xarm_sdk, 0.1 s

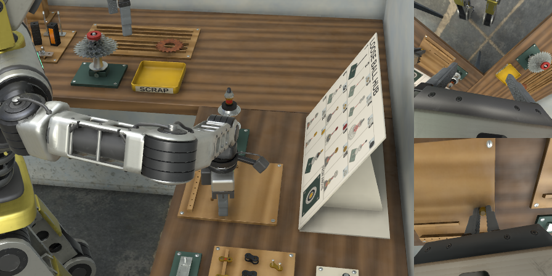R 419 -247 13, 0 0 -100, -36 -93 0, 15. L 319 121 324, 0 0 -100, 0 100 0, 110. Base. Camera 1 -1300 1046, 28 75 -60, 93 -36 -3
right.set_servo_cartesian([418.9, -247.4, 13.4, -179.8, -0.2, -20.9])
right.set_gripper_position(115)
left.set_servo_cartesian([319.2, 121.2, 323.9, -180.0, 0.0, -180.0])
left.set_gripper_position(850)
base.move(0.0, 0.0, 0.0)

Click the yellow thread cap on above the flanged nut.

right.set_servo_cartesian([420.1, -245.2, 26.4, -179.8, -0.1, -20.9])
right.set_gripper_position(53)
